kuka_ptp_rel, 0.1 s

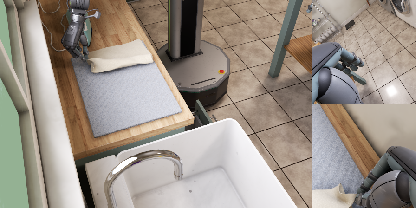R joints 2 63 79 45 -61 54, 521 -773 935, 4 19 -98, 57 -81 -13, 0, tips 18 46 149, 20 61 149, 7 54 74, -12 51 67, -26 50 61. L joints 32 13 96 9 -91 10, 729 265 1006, 0 0 -100, -100 0 0, 114, tips 18 13 147, 25 -124 148, 5 -124 149, -15 -125 145, -33 -123 122. Torso joints 869. Camera 1721 -848 1879, -64 21 -73, 34 94 -3

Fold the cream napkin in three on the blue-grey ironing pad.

R: PTP_REL {A1 0.34, A2 -0.02, A3 -0.28, A4 -0.33, A5 -1.17, A6 2.34}
